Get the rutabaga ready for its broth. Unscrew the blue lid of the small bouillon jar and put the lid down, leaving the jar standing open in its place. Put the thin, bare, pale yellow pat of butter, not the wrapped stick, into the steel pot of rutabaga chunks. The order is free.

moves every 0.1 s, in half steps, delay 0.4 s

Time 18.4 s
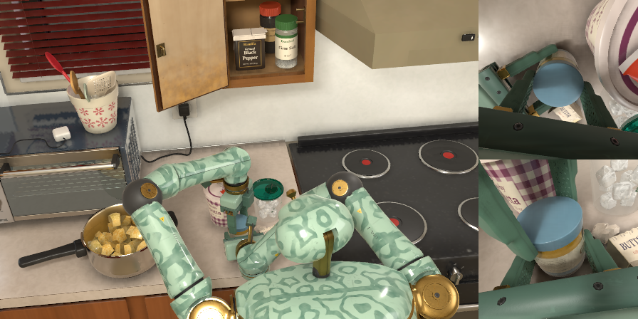C536 R486791560481538591598500521060e553728526 L487781557500600500542500591061e435714508

hold
L502498499500500500500
hold
hold
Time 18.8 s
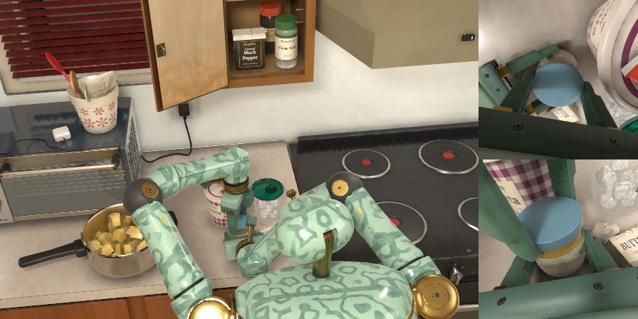C536 R486791560481538591598500521060e553728526 L487781557500600500539500592070e435714508

R500500500500500500500 L500498500500504500500
L500500500500516500500
L499500498500532500500
L499500498500552500500
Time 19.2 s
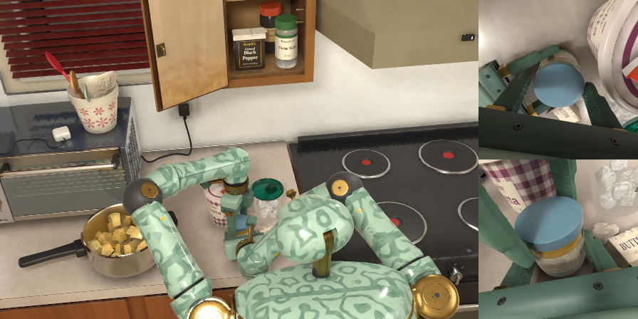C536 R486791560481538591598500521060e553728526 L487781557500600500539500592070e435714508

L502500499500568500500
L502500499500580500500
L500500500500586500500
L500500500500588500500
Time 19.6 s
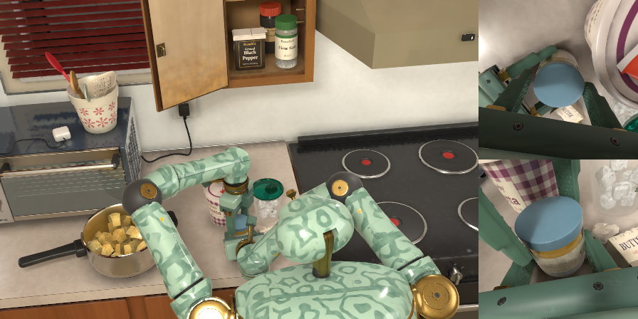C536 R486791560481538591598500521060e553728526 L487781557500600500550500587070e434715508

L502500499500588500500
L501498497500582500500
L499498498500572500500
L500500500500554500500
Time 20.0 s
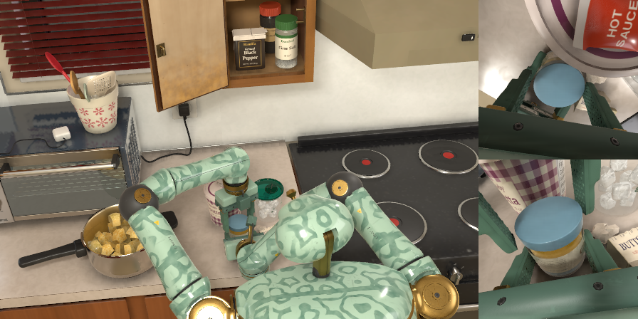C536 R486791560481538591598500520060e553728526 L487781557500600500592500539070e430723512

L500500500500538500500
L502498499500520500500
L499500498
hold
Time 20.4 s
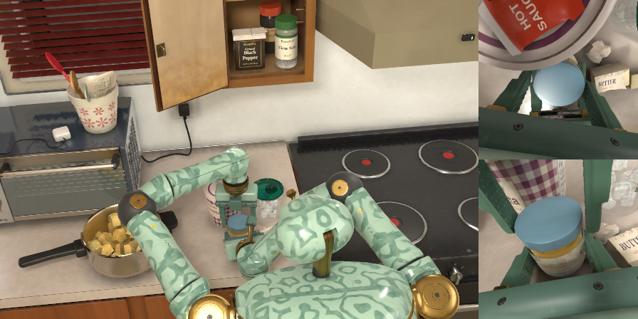C536 R486791560481538591598500520060e553728526 L487781557501600500599499488070e429727513

L499500498500498500460
L502498499500500500460
L500498500501500502460
L500498500502500499490
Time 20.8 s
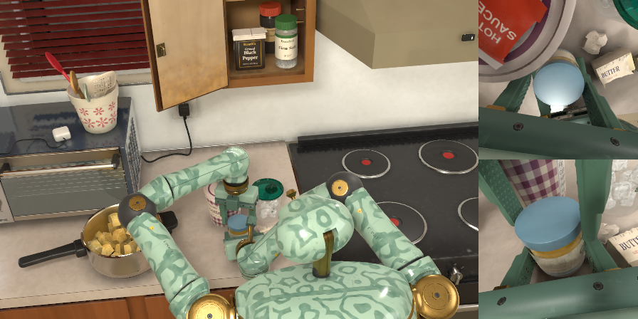C536 R486791560481538591598500521060e553728526 L487781557501600499595499470070e429729514

L500498500502500499490
L500498500500500500490
L500498500500498500500
L500498500500486500500
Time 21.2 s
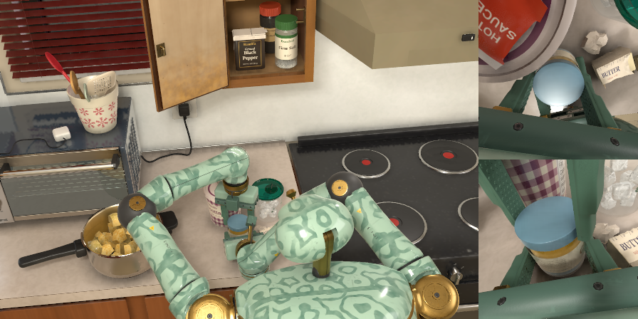C536 R486791560481538591598500520060e553728526 L487781557500600499595499470061e429729514

L501498497500472500500
L501498497501456502500
L501498497500444500500
L499498498500434500500
